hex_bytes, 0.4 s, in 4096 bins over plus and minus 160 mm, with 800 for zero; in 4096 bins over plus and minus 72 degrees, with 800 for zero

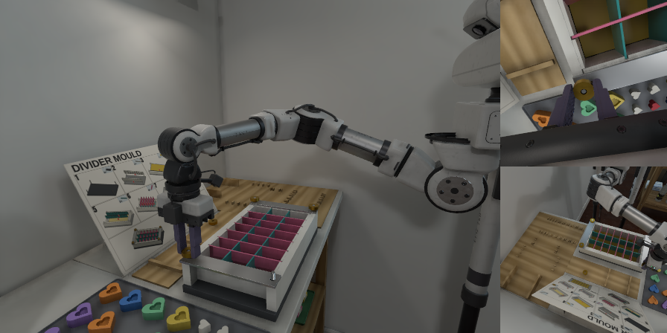R -138 305 520, 0 100 1, 87 1 -49, 27. Base. Camera 397, -1 24 97, 100 3 0

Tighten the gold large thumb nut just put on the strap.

800800800800800800A6F800800800
